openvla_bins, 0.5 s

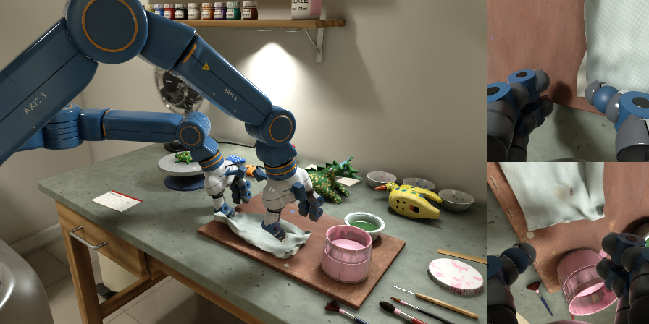R 103 119 762, 26 85 45, 77 -46 43, 58, tips 0 -41 116, 15 40 117, -15 40 117. L -23 104 953, 43 82 37, -46 55 -69, 30, tips 0 27 115, 15 -25 117, -15 -26 118. Camera 491, -1 -93 -37

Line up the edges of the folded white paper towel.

144 140 148 106 164 180 131 128 128 128 128 128 128 128 128 128 128 128 128 128 128 128 70 128 127 128 128 128 128 128 128 128
